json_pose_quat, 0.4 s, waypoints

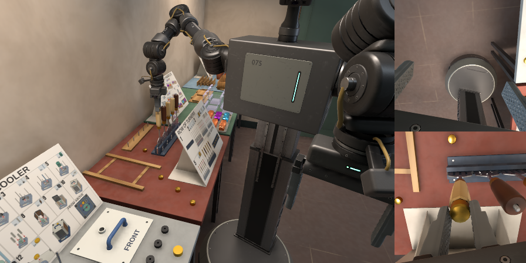R 83 -571 271, 0 0 -100, -87 -49 0, 24. L 581 252 465, 0 0 -100, 0 -100 0, 110. Camera 917 219 747, -74 -48 -47, -56 83 3
{"right": {"position": [0.083, -0.571, 0.271], "rotation": [0.001, 0.863, -0.505, 0.001], "gripper": 0.024}, "left": {"position": [0.581, 0.252, 0.465], "rotation": [0.000, 1.000, 0.000, 0.000], "gripper": 0.110}}

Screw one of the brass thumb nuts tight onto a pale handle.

{"right": {"position": [0.083, -0.571, 0.270], "rotation": [0.001, 0.865, -0.503, 0.001], "gripper": 0.039}, "left": {"position": [0.580, 0.251, 0.464], "rotation": [0.000, 1.000, 0.002, 0.000]}}
